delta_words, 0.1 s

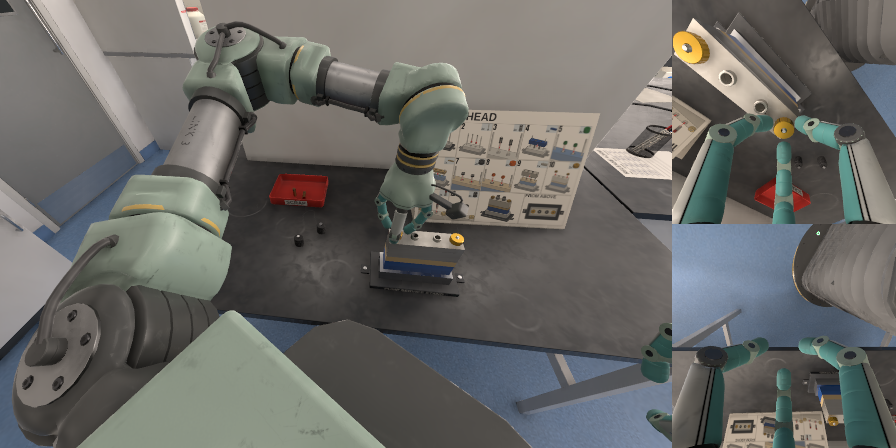R 343 299 38, 0 100 0, -80 0 60, 41, tips 0 -29 146, 24 14 146, -24 14 146. L 121 358 331, 0 100 0, -36 0 -93, 30, tips 0 23 146, 20 -11 147, -20 -11 146. Base. Head 37 46. Camera 1331, 0 72 69, 100 0 0

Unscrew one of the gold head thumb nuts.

R right 0 open 1t500500500i500500500m500500500 L down 5 cw 28 close 1t500500500i500500500m500500500 B500500500 E500500
